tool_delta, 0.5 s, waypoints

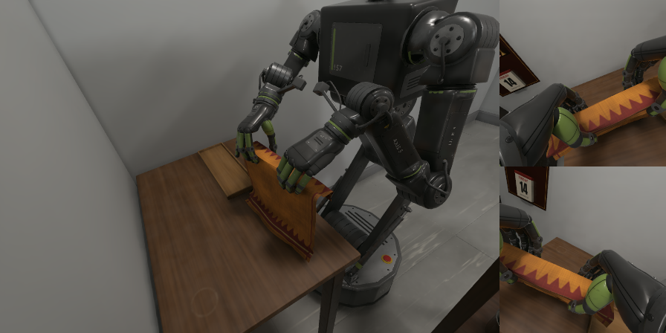R -24 356 513, 2 94 -35, -83 -18 -53, 45, tips 15 1 124, 21 60 126, 4 61 125, -13 60 123, -28 90 109. L 44 356 412, -32 93 16, 83 19 53, 44, tips 15 -3 124, 21 -62 125, 4 -62 126, -13 -61 122, -27 -62 109. Base. Camera 549, -8 60 80, 99 14 0

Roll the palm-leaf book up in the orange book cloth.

R506515475495500499486t501518500i499491497m500498499r501495499l501500500 L510484476504500501486t500481499i500508498m500506498r501504499l500502500 B500500500
